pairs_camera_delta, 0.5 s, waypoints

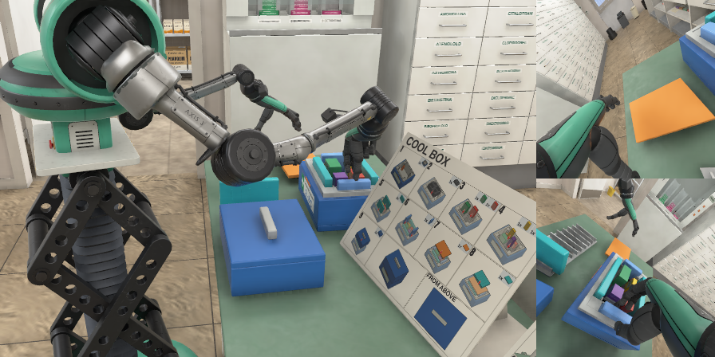R 206 -18 1211, 1 90 43, -9 -42 90, 28, tips 15 25 124, 24 68 126, 7 68 125, -10 40 61, -22 40 55. L 25 -138 1581, -1 91 41, -90 17 -40, 96, tips 15 33 110, 21 -126 111, 4 -126 112, -12 -127 108, -30 -123 87. Base. Camera 630, 1 -91 -41

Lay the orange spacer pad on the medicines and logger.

R: position x=+26 y=-73 z=-93 rotation rx=+0.1 ry=+0.1 rz=+0.1 grip=-1 thumb thumb_x=+0 thumb_y=+0 thumb_z=+0 index index_x=+0 index_y=+0 index_z=-1 middle middle_x=+0 middle_y=+0 middle_z=+0 ring ring_x=+0 ring_y=+0 ring_z=+5 little little_x=+0 little_y=-1 little_z=+4 | L: position x=+80 y=+48 z=-35 rotation rx=-0.2 ry=+11.9 rz=+4.8 thumb thumb_x=+0 thumb_y=+0 thumb_z=+0 index index_x=+0 index_y=+1 index_z=+0 middle middle_x=+0 middle_y=+0 middle_z=+0 ring ring_x=+0 ring_y=+0 ring_z=+0 little little_x=+0 little_y=+0 little_z=+0 | base forward=+0 left=+0 turn_left=+0.0
